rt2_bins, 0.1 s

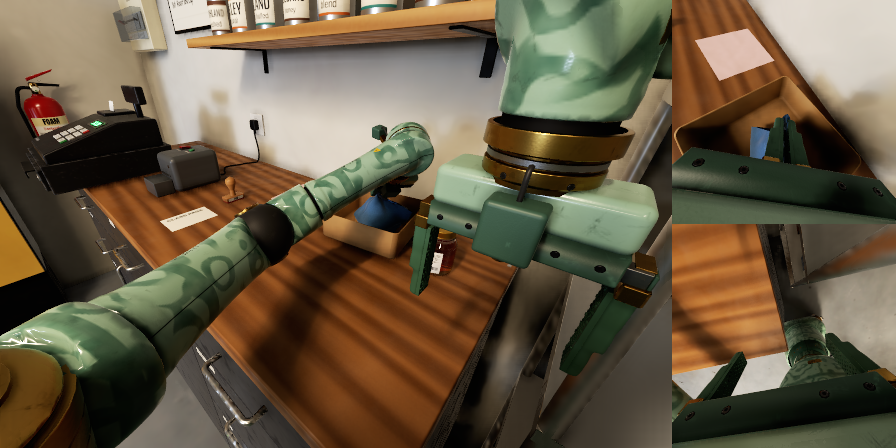R 404 80 1089, 0 0 -100, 0 -100 0, 110. L 742 417 1003, 46 58 -67, 78 -62 -1, 4. Camera 192 61 1269, 65 58 -49, 67 -75 0

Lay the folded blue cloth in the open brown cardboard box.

0 128 128 128 128 128 128 0 131 132 118 124 131 129 255
